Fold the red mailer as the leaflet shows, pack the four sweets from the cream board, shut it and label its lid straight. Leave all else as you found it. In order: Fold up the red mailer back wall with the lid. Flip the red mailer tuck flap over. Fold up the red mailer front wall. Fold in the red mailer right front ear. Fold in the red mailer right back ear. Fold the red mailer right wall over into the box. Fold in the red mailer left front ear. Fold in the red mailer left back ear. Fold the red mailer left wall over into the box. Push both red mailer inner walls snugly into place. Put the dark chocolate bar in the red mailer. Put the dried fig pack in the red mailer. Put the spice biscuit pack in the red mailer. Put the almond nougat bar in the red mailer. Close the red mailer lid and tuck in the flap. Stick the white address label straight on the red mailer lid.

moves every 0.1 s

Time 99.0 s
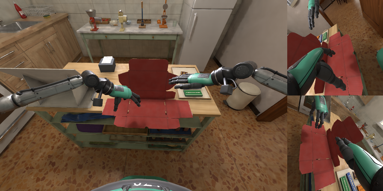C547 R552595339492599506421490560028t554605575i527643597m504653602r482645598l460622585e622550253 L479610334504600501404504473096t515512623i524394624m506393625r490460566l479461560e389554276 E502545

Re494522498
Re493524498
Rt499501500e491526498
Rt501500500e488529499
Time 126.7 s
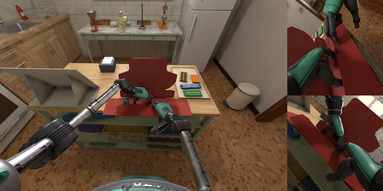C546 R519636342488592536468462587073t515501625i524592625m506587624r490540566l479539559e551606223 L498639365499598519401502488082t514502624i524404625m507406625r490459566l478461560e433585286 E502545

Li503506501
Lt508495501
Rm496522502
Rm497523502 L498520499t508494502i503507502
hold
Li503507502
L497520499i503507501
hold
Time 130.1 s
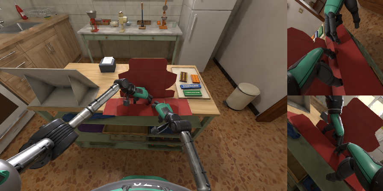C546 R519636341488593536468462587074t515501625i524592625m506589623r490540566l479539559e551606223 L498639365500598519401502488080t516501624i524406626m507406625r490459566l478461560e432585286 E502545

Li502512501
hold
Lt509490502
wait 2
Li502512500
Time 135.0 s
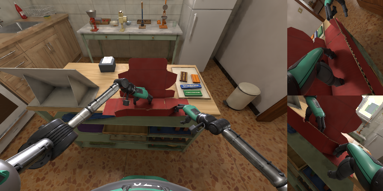C547 R552638339473593524471469591055t515511625i524581625m506581625r490540566l478539559e604588229 L498639364499598518401501489079t515500625i523406625m507406625r490459566l478461560e432585285 E502545

R483496523483498502500
R480495519483499500500 Lt501492501
R479496515483500498500i500502500
R476496510484500496500 Lt501493501
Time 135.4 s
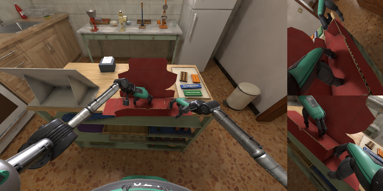C547 R544636345472596500470492595055t515511625i524581625m506582626r490540566l478539559e599590246 L498639364499598518401501489079t515500625i523406625m507406625r490459566l478461560e432585285 E502545

R474497504485501494500i500502500
R473498499487503492500i500502500 Li500503501
R474499494490504490500i500502500
R477499491492504490500
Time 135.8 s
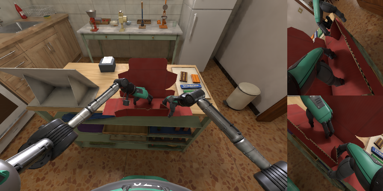C547 R534634344481597483473511596056t515511625i523582625m506582626r490540566l478539559e591592256 L498639364500598518401502489079t515500625i524406626m507406625r490459566l478461560e432585285 E502545

R481500490494505491500 Lt501494501
R486500493497504494500
Lt500494501
R499502501499500499500 Lt500495501
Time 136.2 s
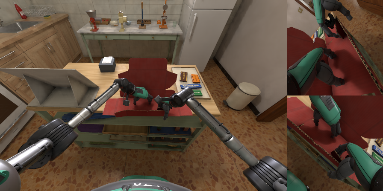C547 R527634340490597478481520596056t515511625i523583625m506582626r490540566l478539559e587593259 L498639364500598518401502489079t515500625i524406626m507406625r490459566l478461560e432585285 E502545

hold
Ri500499501 Lt500495500i500502500
R500501503
Ri501498500 Lt500496500
hold
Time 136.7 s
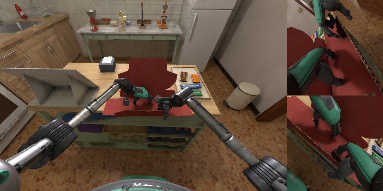C547 R527634340491597478481520596056t515511625i524582626m506582626r490540566l478539559e587593259 L498639364500598518401502488079t515500624i524406625m507406625r490459566l478461560e432585285 E502545

Ri500498500
Li500501501
Ri500499500
hold
Li500501500
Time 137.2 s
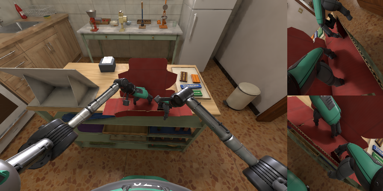C547 R527634340491597478481520596055t515511625i524582626m506582626r490540566l478539559e587593259 L498639364500598518401502488079t515500624i524406626m507406625r490459566l478461560e432585285 E502545

hold
hold
Ri500499499 Lt499497500
hold
R500503503 Li500501500
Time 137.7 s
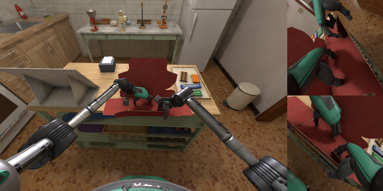C547 R527634340491597478481520596055t515511625i524581625m506582626r490540566l478539559e587593259 L498639364500598518401502488079t515500624i524406625m507406625r490459566l478461560e432585285 E502545

hold
R500502503
Li500500501
hold
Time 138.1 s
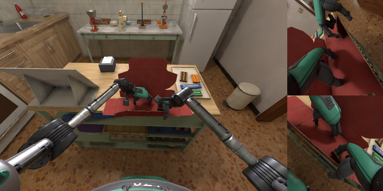C547 R527634340491597478481520596055t515511625i524581625m506582626r490540566l478539559e586593259 L498639364500598518401502488079t515500624i524406625m507406625r490459566l478461560e432585285 E502545

R501502503500499501500i499500501 Lt499497501
R507502508501498504500 Lt500497501
R514503513502497506500i500500501 Lt500496501
R520503515505496508500 L498517500
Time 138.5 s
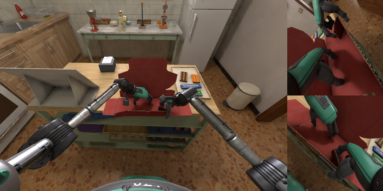C547 R531634343485597480476516596055t515511625i523582626m506582626r490540566l478539559e588592258 L498639364500598518401502488079t515500625i524406626m507406625r490459566l478461560e432585285 E502545

R523504513507495509500
R528503509509496509500 Li500499500
R532501504511497509500 Lt499497501
R534496494511498506500 Li501499499
